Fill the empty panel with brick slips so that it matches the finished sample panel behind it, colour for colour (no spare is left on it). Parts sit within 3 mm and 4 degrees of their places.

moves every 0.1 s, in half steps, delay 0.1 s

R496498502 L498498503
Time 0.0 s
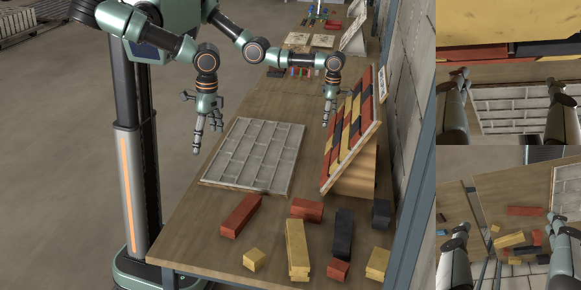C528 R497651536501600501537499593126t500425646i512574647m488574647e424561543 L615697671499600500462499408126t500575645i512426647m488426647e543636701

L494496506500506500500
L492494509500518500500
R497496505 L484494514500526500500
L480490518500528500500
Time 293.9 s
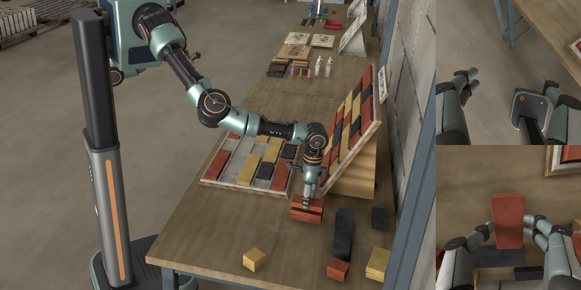C528 R577716554500600501531499595044t500470644i512531646m488531646e500639562 L476697763530591528555507417102t500560646i512441647m488441647e388669722

R447478538500502500500
R443492552500504500500
R451496561502508501500
R466498571502518501500
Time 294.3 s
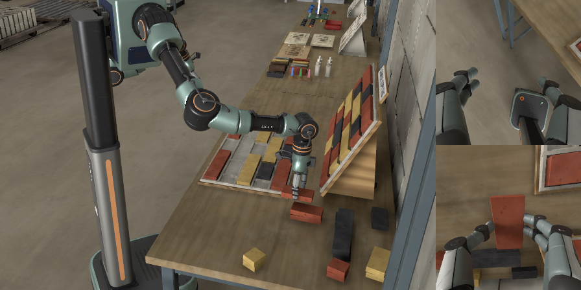C528 R568711561501600500533499595044t500470644i512531646m488531646e491636553 L476697763530591528555507417102t500560646i512441647m488441647e388669722

R480500575502524501500
R492500575500528500500
R498500576500530500500
R500498577500530500500
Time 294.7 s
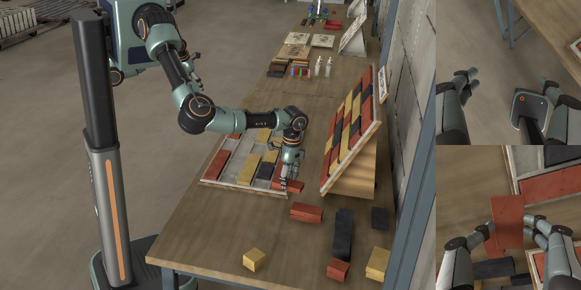C528 R563712575501600501547499588044t500470644i512531646m488531646e488641555 L476697763530591528555508417102t500560646i512441647m488441647e388669722

R501496578501532498500
R500498577501532498500
R500500577500534500500
R501498575500534500500
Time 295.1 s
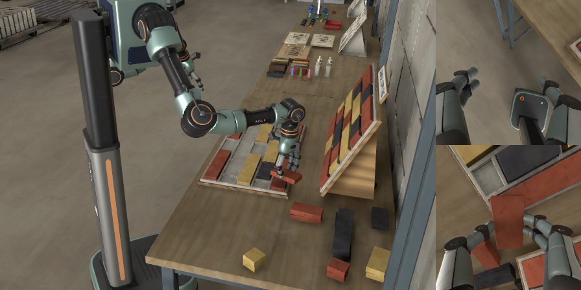C528 R564712592501600501566499575044t500470644i512531646m488531646e489650566 L476697763530591528555507417102t500560646i512441647m488441647e388669722

R503498579500536500500
R503498579500536500500
R500498580500536500500
R499498579500536500500
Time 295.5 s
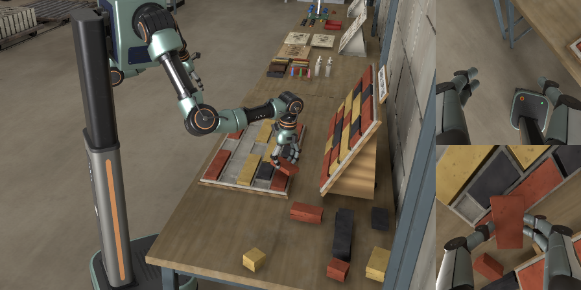C528 R565713608501600500583499556044t500470644i512531646m488531646e491657580 L476697763530591528555508417102t500560646i512441647m488441647e388669722

R500498577500536500500
R501498575501536498500
R501500575501536498500
R501500571500536500500
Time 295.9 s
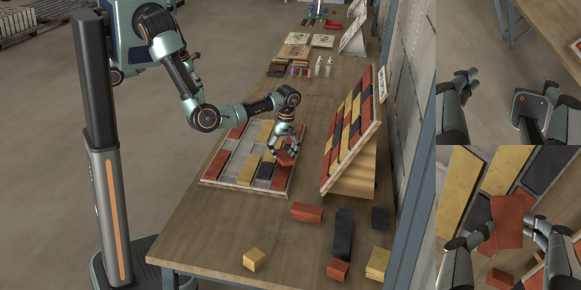C528 R565713625501600500595499532044t500470644i512531646m488531646e492662595 L476697763530591528555507417102t500560646i512441647m488441647e388669722

R500498573500536500500
R500498573500534500500
R501496575500534500500
R501494575501534498500
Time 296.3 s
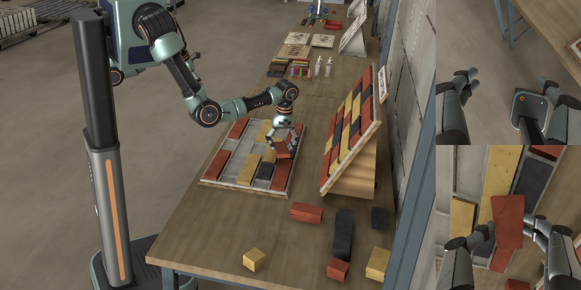C528 R566714638501600500600499509044t500470644i512531646m488531646e493662610 L476697763530591528555507417102t500560646i512441647m488441647e388669722

R500496577501534498500
R499498574500532500500
R500498573500532500500
R501498564500530500500
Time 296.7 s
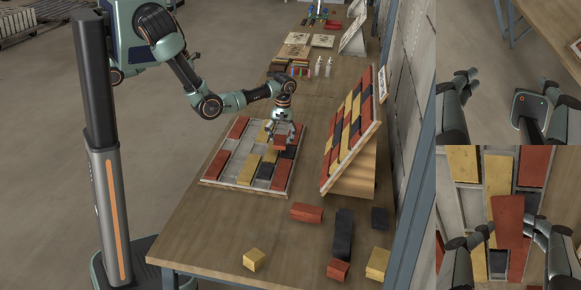C528 R566714656501600500598499482044t500470644i512531646m488531646e494661623 L476697763530591528555507417102t500560646i512441647m488441647e388669722

R501496552499528497500
R499496539501528498500
R498498527500524500500
R499498513500516500500
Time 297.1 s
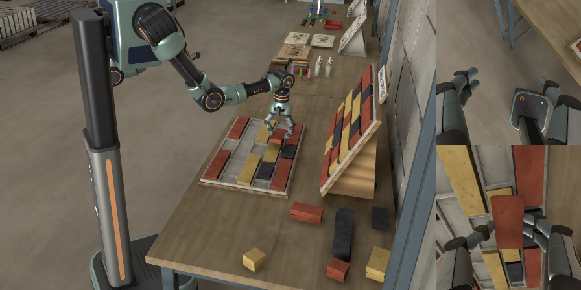C528 R567714668501600499592499462044t500470644i512531646m488531646e495657632 L476697763530591528555507417102t500560646i512441647m488441647e388669722

hold
hold
hold
hold
hold
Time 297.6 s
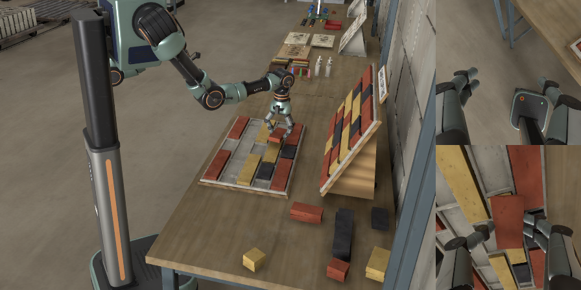C528 R567714670501600499589499455044t500470644i512531646m488531646e496657634 L476697763530591528555507417102t500560646i512441647m488441647e388669722

R499498497
hold
R499498497
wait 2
B499501501
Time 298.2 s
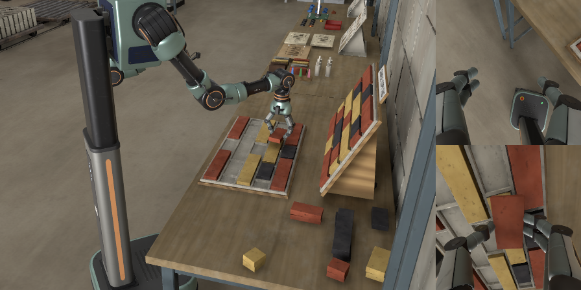C528 R567714670501600499589499455044t500470644i512531646m488531646e496657633 L476697763530591528555507417102t500560646i512441647m488441647e388669722

B495506511
B486515528
B477523545
B472529555
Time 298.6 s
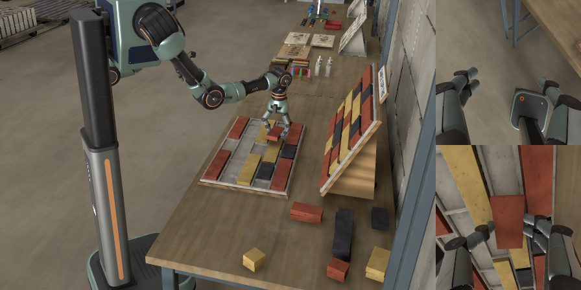C528 R563715679500600500592500460044t500470644i512531646m488531646e494657637 L467697767528591530559508420102t500560646i512441647m488441647e382669722

B473528554
B479523544
B488513525
hold
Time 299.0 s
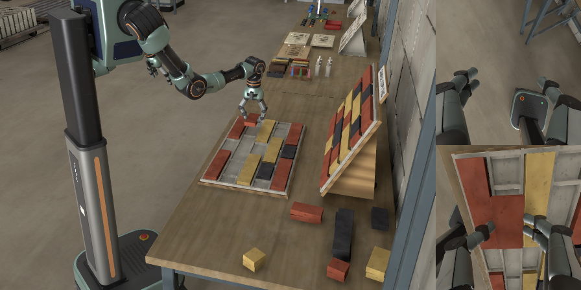C528 R540713706502600499596498473044t500470644i512531646m488531646e480657655 L433697780525591533570506429102t500560646i512441647m488441647e358669722

Rt500527491m500476493
hold
hold
hold
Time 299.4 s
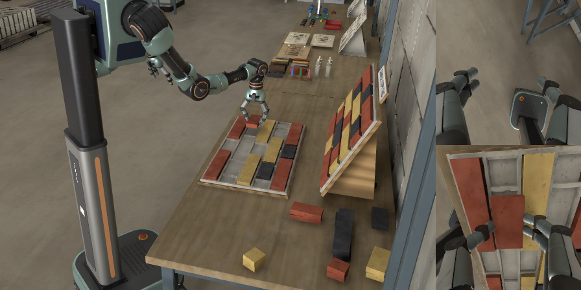C528 R544715705501600499596499474044t500470645i512531646m488530646e480657656 L436697779524591533570508429102t500560646i512441647m488441647e357669721

hold
hold
hold
hold
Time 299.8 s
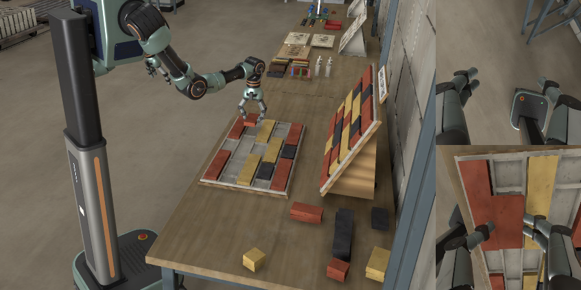C528 R542714706501600499596498474044t500470645i512531646m488530646e480657656 L434697779524591533570507429102t500560646i512441647m488441647e356669722

hold
R498502499
R496510500
R497518498
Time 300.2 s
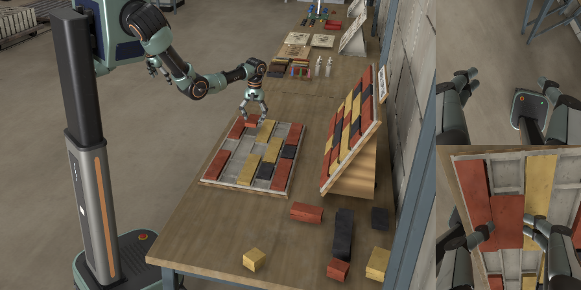C528 R543715706501600499596499474044t500470645i512531646m488530646e480657656 L435697779524591533570507429102t500560646i512441647m488441647e356669722

R500524500
R503524499
R503516499
R499506497
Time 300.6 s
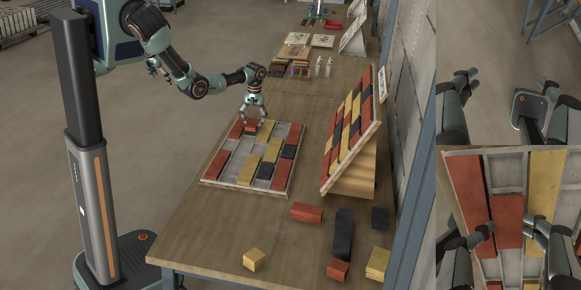C528 R543720706501600499596499474044t500470645i512531646m488530646e480656656 L435697779524591533570507429102t500560646i512441647m488441647e356669722

hold
hold
hold
hold
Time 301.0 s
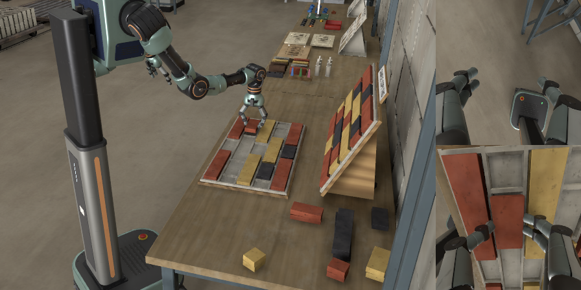C528 R543721706501600499596499474044t500470645i512531646m488530646e480656656 L434697779524591533570507429102t500560646i512441647m488441647e356669722

R498498499500498500500
R498500499
R497500498
R497500498
hold
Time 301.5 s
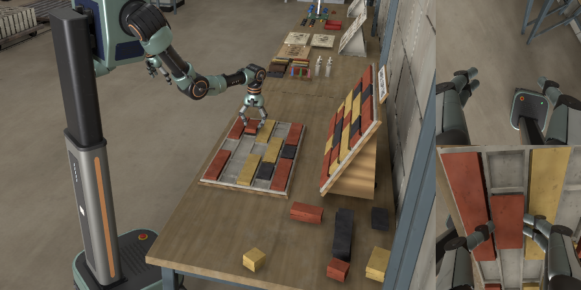C528 R543721706501600499597499474044t500470645i512531646m488530646e480656656 L435697779524591533570507429102t500560646i512441647m488441647e356669722

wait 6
R498498499t500514497i500488498m500488498
Rt500501500i500499500m500499500
Rt500499500i500501500m500501500
Rt500498500i500503500m500503500
Rt500497500i500504500m500504500
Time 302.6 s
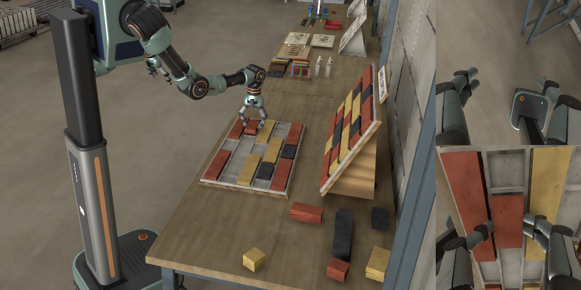C528 R543722706501600499597499474048t500467645i512532646m488532647e480656656 L435697779524591533570507429102t500560646i512441647m488441647e356669722

Rt500494500i500506500m500506500
R498498499t500494500m500506500
Rt500495500i500504500
hold
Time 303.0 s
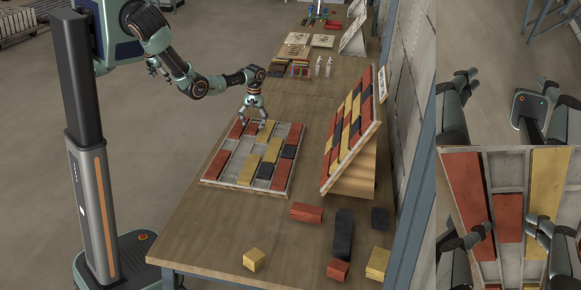C528 R543722706501600499597499474058t500462645i512537646m488538646e480656656 L434697779524591533570507429102t500560646i512441647m488441647e356669722

hold
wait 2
R498488499t500498500i500502500m500502500
R499476497
R501466491
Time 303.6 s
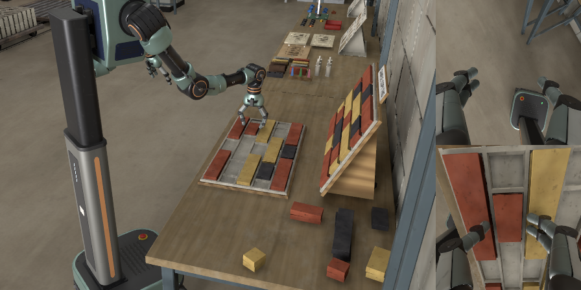C528 R543720706501600499597499474063t500460645i512539646m488540646e480656656 L435697779524591533570507429102t500560646i512441647m488441647e356669722

R503466480
R505476461
R507488439500498500500
R507496427500490500500
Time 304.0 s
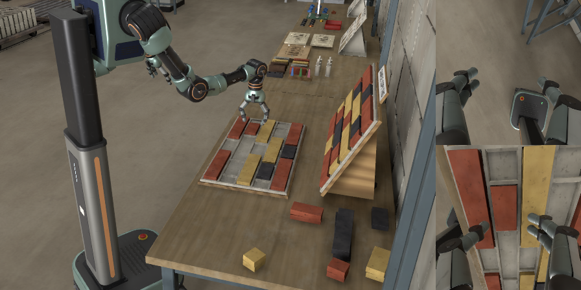C528 R544715700501600499597499474065t500459645i512540646m488540646e480658653 L434697779524591533570507429102t500560646i512441647m488441647e356669722

R508498425500484500500
R508498430500478500500
R507498431500472500500
R508498430499470502500
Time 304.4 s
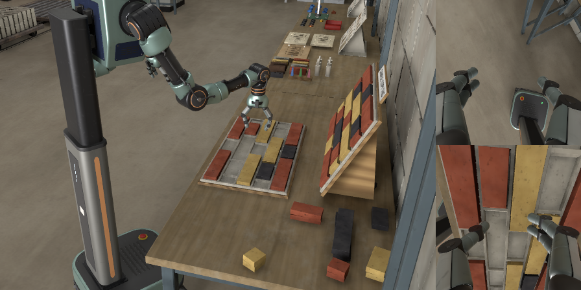C528 R545714685502600500599498487065t500459645i512540646m488540646e480662641 L434697779524591533570507429102t500560646i512441647m488441647e356669722

R507498427499468502500
R509498428500468500500
R509498428500466500500
R508498430500466500500
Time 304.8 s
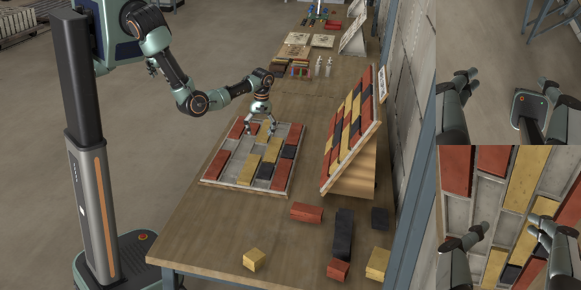C528 R547715671501600500599499510065t500459645i512540646m488540646e481663628 L435697779524591533570507429102t500560646i512441647m488441647e356669722

R508498430500464500500
R506498429500464500500
R507496427500464500500
R506496429500464500500
